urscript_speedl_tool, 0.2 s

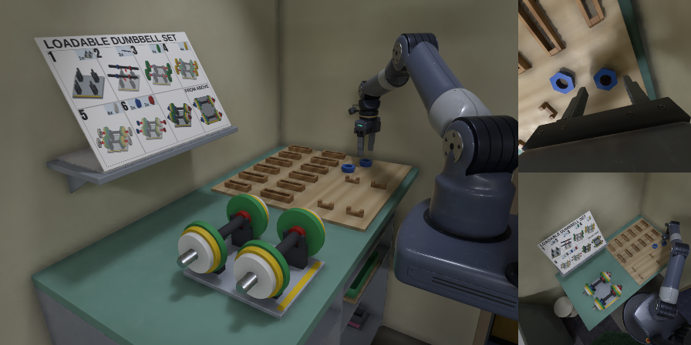R 389 442 1312, 0 100 0, 69 0 72, 67. Base. Camera 517, -1 37 93, 100 3 0

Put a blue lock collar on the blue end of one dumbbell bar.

speedl(in_tool([-0.006, 0.001, 0.035, 0.00, 0.00, 0.00]), a=5)
rq_move(99)
set_base([0.000, 0.000, 0.00])
